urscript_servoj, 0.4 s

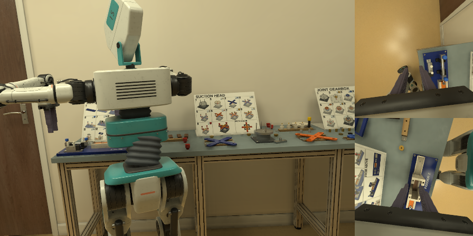R joints 99 4 -90 95 -81 91 16, 371 57 161, 0 -1 -100, -97 25 0, 38. L joints 82 93 -69 126 -82 99 -74, 311 403 168, 0 0 -100, 95 -31 0, 38. Torso joints 363. Base. Camera -1137 151 434, 94 -28 -18, -30 -95 -5
servoj([1.7240, 0.0662, -1.5644, 1.6532, -1.4146, 1.5826, 0.2720]) # right
rq_move(179) # right
servoj([1.4233, 1.6211, -1.2112, 2.2004, -1.4375, 1.7336, -1.2988]) # left
rq_move(180) # left
set_torso([0.363])
set_base([0.000, 0.000, 0.0000])

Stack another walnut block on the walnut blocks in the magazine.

servoj([1.7040, 0.2422, -1.5584, 1.7699, -1.4367, 1.5931, -0.0328]) # right
set_base([0.000, 0.000, 0.0002])
